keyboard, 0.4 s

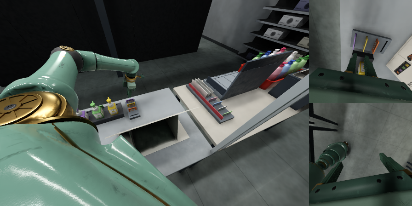R 549 199 -328, 0 100 0, 77 0 -63, 110. L -181 508 525, -25 96 -10, 36 0 -93, 22. Base. Head 39 49. Camera 637, 0 75 66, 100 0 0

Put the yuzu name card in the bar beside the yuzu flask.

L> d20 f25 s6
